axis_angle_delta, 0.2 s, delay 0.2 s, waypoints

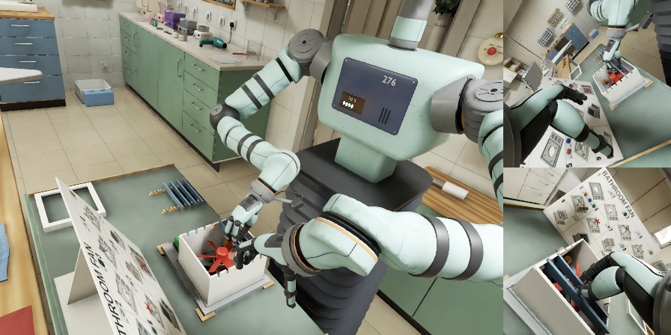R 383 -52 965, 12 -6 -99, 99 2 12, 3, tips 13 31 105, 18 47 106, 4 46 107. L 506 152 1105, 0 0 -100, -9 100 0, 81, tips 13 10 103, 18 -89 104, 3 -90 105. Base. Camera 797 367 1512, -62 -60 -51, -75 65 14

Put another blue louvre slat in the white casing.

right position: 0.0 0.0 -0.1; rotation: -0.28 0.13 -0.95 0.8; gripper: 1.3; thumb: 0.0 -0.4 0.0; index: 0.0 0.5 0.0; middle: 0.0 0.7 0.0
left position: 0.0 0.1 0.0; rotation: 0.10 -0.16 0.98 0.8
base: 0.0 0.0 0.0
